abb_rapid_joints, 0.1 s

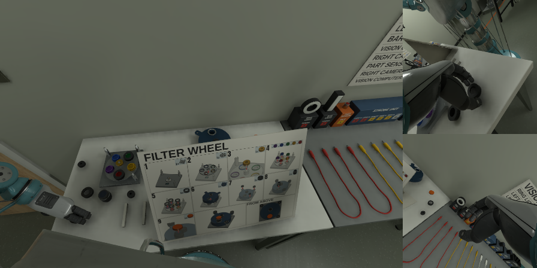R joints 41 56 5 99 70 -98 -12, 471 -438 343, 0 0 -100, 92 39 0, 34, tips 15 22 124, 24 71 125, 6 71 125. L joints -37 56 17 99 97 -74 -106, 195 425 16, 0 0 -100, 2 100 0, 44, tips 15 -17 124, 24 -76 125, 6 -76 125. Torso joints 370. Base. Head 10 52. Camera 121 13 619, 60 11 -79, 18 -98 0
T_ROB_R: MoveAbsJ [40.7,56.1,4.5,98.7,70.5,-98.3,-11.6], vmax, fine, tool0;
T_ROB_R: g_MoveTo 34.3;
T_ROB_R: Set_thumb [15.1,22.0,124.3];
T_ROB_R: Set_index [23.7,71.4,125.1];
T_ROB_R: Set_middle [6.4,71.1,125.2];
T_ROB_L: MoveAbsJ [-37.0,55.8,17.3,99.0,97.0,-74.3,-106.4], vmax, fine, tool0;
T_ROB_L: g_MoveTo 44.0;
T_ROB_L: Set_thumb [14.9,-17.3,124.3];
T_ROB_L: Set_index [23.5,-76.5,125.1];
T_ROB_L: Set_middle [6.4,-76.2,125.3];
Set_torso [370.4];
Set_base [0.0,0.0,0.0];
Set_head [10.3,52.1];

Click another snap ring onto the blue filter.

T_ROB_R: g_MoveTo 34.1;
T_ROB_R: Set_thumb [15.2,22.3,124.6];
T_ROB_R: Set_index [23.5,71.5,125.1];
T_ROB_R: Set_middle [6.4,71.6,125.9];
T_ROB_L: g_MoveTo 34.2;
T_ROB_L: Set_thumb [14.9,-23.3,124.3];
T_ROB_L: Set_index [23.5,-72.4,125.1];
T_ROB_L: Set_middle [6.4,-71.1,125.3];
